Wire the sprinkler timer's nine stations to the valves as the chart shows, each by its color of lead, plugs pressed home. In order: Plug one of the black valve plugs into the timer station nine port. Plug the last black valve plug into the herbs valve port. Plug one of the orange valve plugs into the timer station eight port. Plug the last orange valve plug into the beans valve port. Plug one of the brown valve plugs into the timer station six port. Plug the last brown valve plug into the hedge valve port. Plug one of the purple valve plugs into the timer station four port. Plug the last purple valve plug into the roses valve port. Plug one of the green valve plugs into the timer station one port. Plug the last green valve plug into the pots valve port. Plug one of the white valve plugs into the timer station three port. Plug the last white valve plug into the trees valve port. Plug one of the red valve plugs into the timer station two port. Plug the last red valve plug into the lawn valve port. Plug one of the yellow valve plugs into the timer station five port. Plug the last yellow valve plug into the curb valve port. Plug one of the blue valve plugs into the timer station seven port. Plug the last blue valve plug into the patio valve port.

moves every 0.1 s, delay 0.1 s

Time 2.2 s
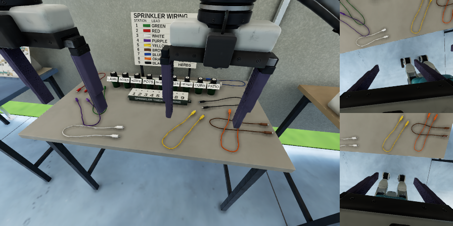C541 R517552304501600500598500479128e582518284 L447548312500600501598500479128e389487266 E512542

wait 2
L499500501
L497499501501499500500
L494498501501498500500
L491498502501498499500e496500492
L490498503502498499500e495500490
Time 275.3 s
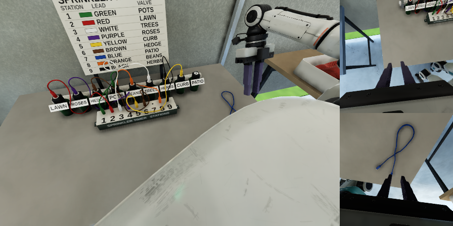C549 R584595358515589457594500534032e608534319 L372561239491594534596500527032e391529150 E459550

R505515455488510497500e498454493
R502517463491507497500
R500520471
R499520481
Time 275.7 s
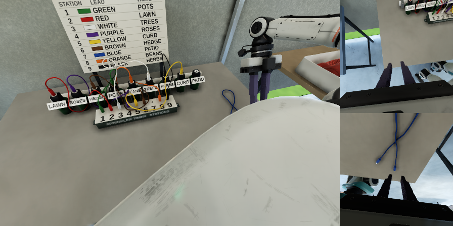C549 R587599342512581443598501522032e610524315 L372558239491594534596500527032e391529152 E459550

R500511493
hold
hold
hold
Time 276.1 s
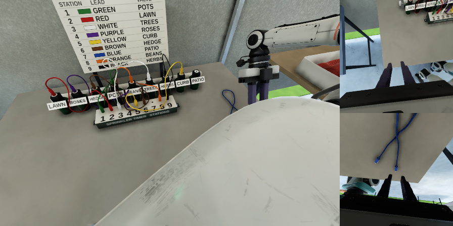C549 R587604337512579440598500520032e608520316 L372559239491594534596500527032e391529152 E459550

R500501500
R498501501 L500500501 B500500497
R497500502 L501500504500501500500e500496501 B500500492
R496500503500499500500 L501500507 B500500488
R494500504500498500500 L501499509500502500500 B500500485
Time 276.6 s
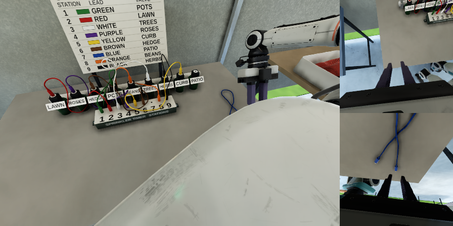C549 R586604338512579440598500520032e609521316 L372559240491594534596500527032e390529152 E459550

R492500505499498500500 L501500508 B500500482
R490500506500498500500 L501500506500501500500 B500500481
R489500506500497500500 L501500504 B500500483
R488500507500497500500 L500500500 B500500486
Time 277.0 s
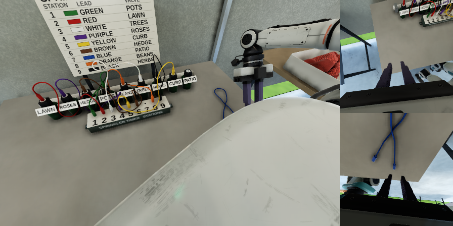C549 R582604340514579440597500523032e608525318 L372559243492594534597500524032e389527154 E459550

R488500506500497500500 L499501496 B500500489
R490500505 L499500494500499500500
R491500504500498500500 L499500492500498500500
R492500504500498500500 L499500491
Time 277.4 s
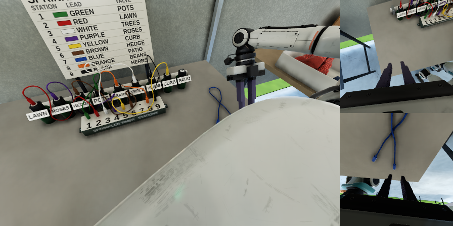C549 R578604342516579441596500527032e606532321 L372559242491594533597500525032e390528154 E459550

R495500503 L499500494500499500500
hold
L500500499
R500500500
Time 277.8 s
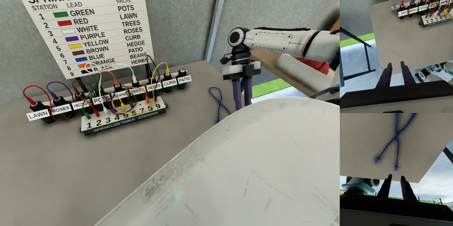C549 R575604344517579442596500528032e605535322 L372559240491594533596500527032e391528152 E459550

hold
hold
R499503500499500500500
R499505500498500499500
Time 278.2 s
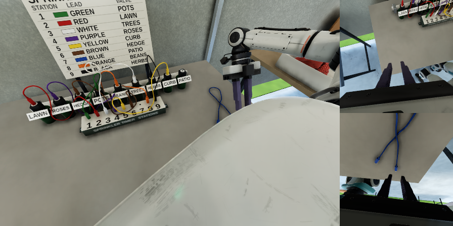C549 R575604344517579441596500528032e605535322 L372559240491594533596500527032e391528151 E459550

R499508501497499499500
R498509501497499499500e493511507
R498509501496499499500e492507508
R498510502496499499500e490504510
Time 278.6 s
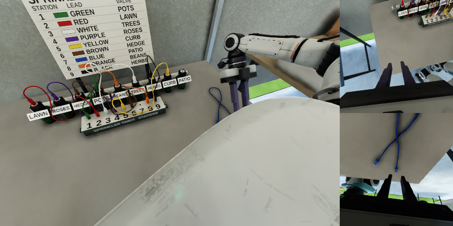C549 R574608344519576438596500529032e602541324 L372559240491594533596500527032e391529151 E459550

R497513502496499499500e488505511
R498512502496499499500e488505510
R499508501497499499500
R500504500499499499500
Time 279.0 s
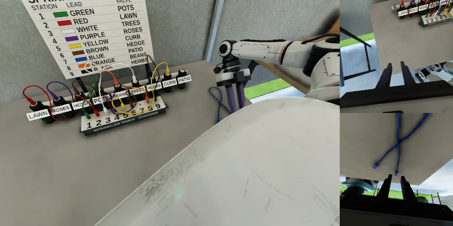C549 R574613345521571433595500531032e597542328 L372559240491594533596500527032e391528151 E459550

hold
hold
R501506495500500500496
R503512489500499500494
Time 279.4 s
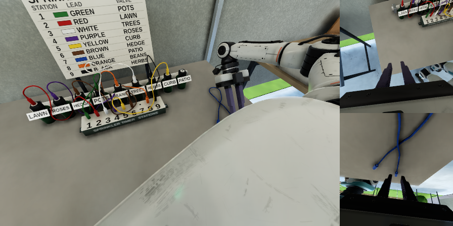C549 R574614345522571433595500531032e596543329 L372559240491594533596500527032e391528151 E459550

R504515486
R504514487500500500504
R504511490
R503508493
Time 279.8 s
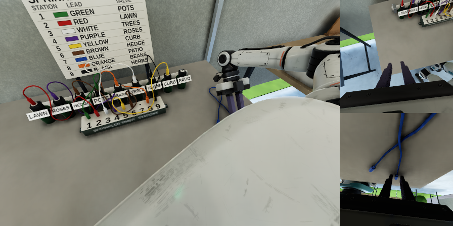C549 R575620339523571433595500532026e599543327 L372559240491594533596500527032e391528151 E459550

R501504496
hold
R500502498500500500474
hold
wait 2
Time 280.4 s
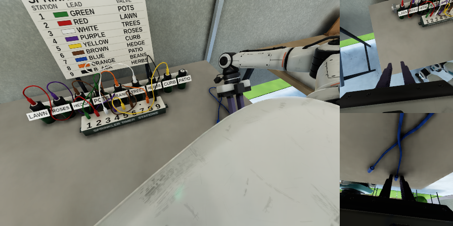C549 R576621338522571434595500532026e600542327 L372559240491594533596500527032e391528151 E459550

hold
hold
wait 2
R500497500
R499491500501499500500
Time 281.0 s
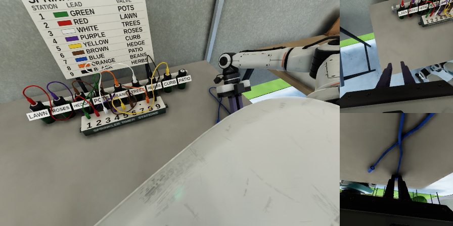C549 R576621338523571433595500532012e600542327 L372559240491594533596500527032e391528151 E459550

R493478502505500502500
R485467503509500504500
R478458504514500505500
R471452504518499506500
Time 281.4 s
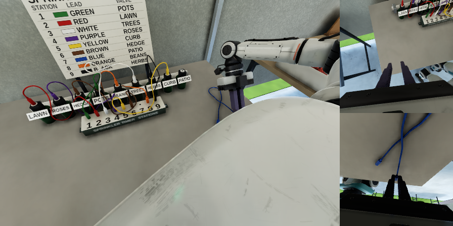C549 R571610339520579442594500533012e603538324 L372559240491594533596500527032e391528151 E459550

R467449503520499507500
R465450503521500508500
R459458503522500509500
R451467504522500509500
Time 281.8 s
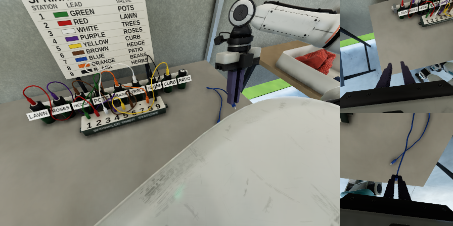C549 R558590340513593467594499534012e609531317 L372559240491594533596500527032e391528152 E459550

R443478505522499509500
R437486506522499509500
R434490506522499509500
R433492507523499509500e462511534
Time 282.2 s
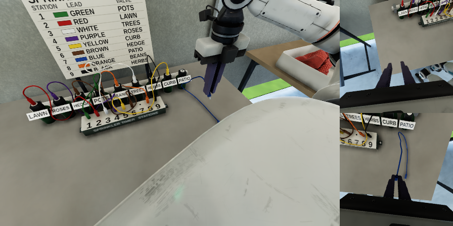C549 R534579342501600501594498534012e604534323 L372559240491594533596500527032e391528151 E459550

R433496507523499510500
R434498506523499510500
R435500506523499509500
R436502507523499509500e441511521
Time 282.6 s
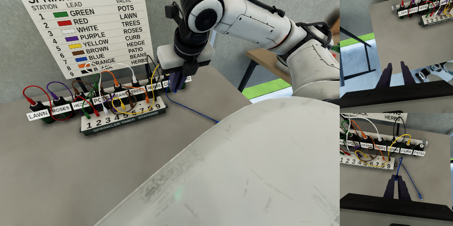C549 R501577345486591540594499535012e583539338 L372559240491594533596500527032e391528151 E459550

R439508508521499509500e445506513
R446516508518499508500e453510507
R461528508513499505500
R476538508508499503500
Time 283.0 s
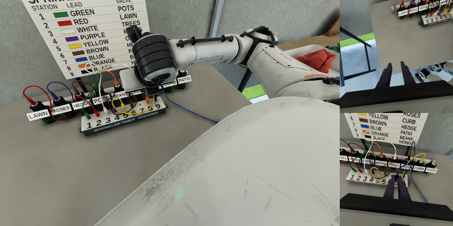C549 R478581348477575562594500535012e558544345 L372559240491594533596500527032e391528152 E459550

R488544509504500502500
R495545509
R497538511
R497527513e505506498
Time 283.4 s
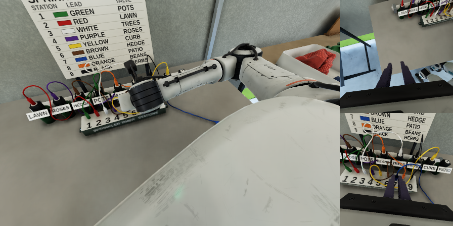C549 R470600352474569568593500535012e554553343 L372558240491594533596500527032e391528151 E459550

R497515514
R496506514
R496503511
R497501506
